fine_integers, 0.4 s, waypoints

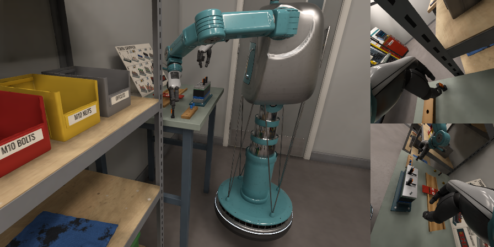R 366 -165 1021, 0 1 -100, 66 75 0, 15, tips 15 26 124, 15 68 125, 6 43 74. L 467 280 912, 1 0 -100, 32 -95 0, 15, tips 15 -26 125, 15 -68 125, 6 -43 74. Base. Camera 294 1220 1210, 11 -92 -37, -99 -13 3
36610,-16545,102055,-11024,-29386,-79,1450,1538,2622,12431,1490,6799,12534,620,4346,7373,46656,27986,91224,30972,5060,148,1498,1538,-2574,12451,1524,-6808,12547,611,-4337,7417,0,0,0

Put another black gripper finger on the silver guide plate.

36613,-16546,102051,-11024,-29385,-79,1472,1558,2684,12433,1476,6761,12526,608,4362,7403,46605,27931,89224,31033,4945,26,1504,1561,-2574,12451,1504,-6805,12544,616,-4290,7385,0,-1,0
